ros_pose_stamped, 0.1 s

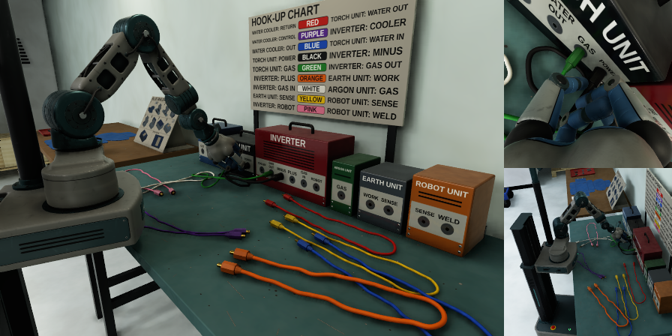R 539 340 58, 64 19 -75, 28 -96 0, 6, tips 0 -12 157, -12 0 127, 0 13 154, 24 0 97. Base. Camera 138 -742 391, 37 88 -28, 92 -39 -2
pose: {position: {x: 0.5388, y: 0.3395, z: 0.0577}, orientation: {x: -0.925, y: -0.133, z: -0.353, w: 0.052}}
gripper: {position: 0.0060}
thumb: {thumb_x: 0.0000, thumb_y: -0.0124, thumb_z: 0.1572}
index: {index_x: -0.0124, index_y: 0.0000, index_z: 0.1273}
middle: {middle_x: 0.0000, middle_y: 0.0125, middle_z: 0.1537}
ring: {ring_x: 0.0236, ring_y: 0.0000, ring_z: 0.0966}
base: {forward: 0.0000, left: 0.0000, turn_left: 0.000}

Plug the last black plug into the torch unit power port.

pose: {position: {x: 0.5455, y: 0.3384, z: 0.0581}, orientation: {x: -0.924, y: -0.132, z: -0.355, w: 0.051}}
gripper: {position: 0.0000}
thumb: {thumb_x: 0.0000, thumb_y: -0.0077, thumb_z: 0.1558}
index: {index_x: -0.0135, index_y: 0.0000, index_z: 0.1272}
middle: {middle_x: 0.0000, middle_y: 0.0020, middle_z: 0.1477}
ring: {ring_x: 0.0235, ring_y: 0.0000, ring_z: 0.0987}
base: {forward: -0.0001, left: 0.0000, turn_left: 0.000}
